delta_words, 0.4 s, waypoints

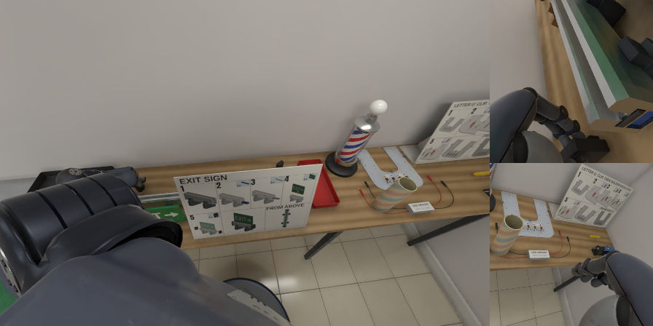R 546 337 51, 0 100 0, 56 0 83, 96, tips 15 -12 123, 21 106 124, 4 106 125, -13 107 122, -28 104 102. L -452 681 418, -7 91 41, -97 3 -24, 11, tips 15 -32 124, 24 -58 126, 6 -59 125, -10 -43 56, -22 -42 51. Base. Head 34 52. Camera 725, 0 79 62, 100 0 0

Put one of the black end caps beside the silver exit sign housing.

R right 0 L right 0 open 7t500504500i500496500m500496500r500500500l500500500 B500500500
